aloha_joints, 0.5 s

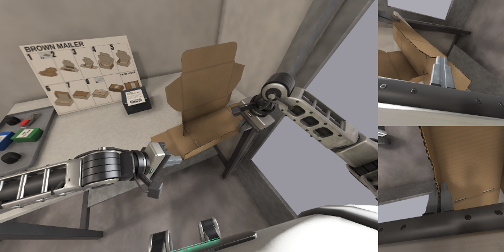R joints 23 55 -20 122 -120 101 -68, 395 -286 900, 20 7 -98, 94 28 21, 3. L joints 51 44 -82 136 37 -49 116, 313 -18 901, 27 -71 -65, -23 60 -76, 0. Torso joints 407. Base. Head -12 48. Camera 117 -16 1279, 66 -14 -74, -21 -98 0
[0.896, 0.776, -1.437, 2.369, 0.652, -0.849, 2.018, 0.00, 0.397, 0.952, -0.350, 2.131, -2.093, 1.757, -1.183, 0.02, 0.407, 0.000, 0.000, 0.000, -0.210, 0.836]

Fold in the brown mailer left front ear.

[0.906, 0.679, -1.461, 2.322, 0.679, -0.850, 1.965, 0.00, 0.402, 0.951, -0.356, 2.131, -2.098, 1.764, -1.182, 0.00, 0.407, 0.000, 0.000, 0.000, -0.210, 0.836]
